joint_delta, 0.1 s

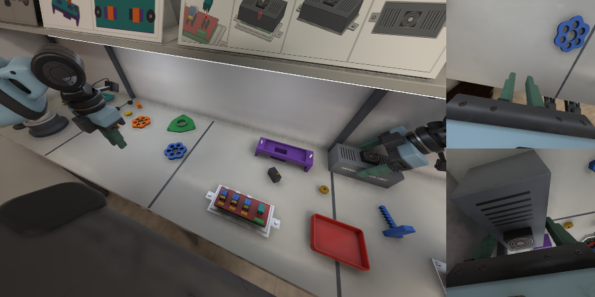R joints 112 41 -74 64 -75 82 -69, 645 -260 45, 1 48 -87, -100 1 -1, 92. L joints 129 90 -86 124 95 -99 34, 378 439 104, 0 1 -100, -2 -100 -1, 22. Torso joints 307. Base. Head 23 49. Camera 217 30 425, 61 26 -75, 39 -92 0

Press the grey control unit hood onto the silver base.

R520482460520436507547500
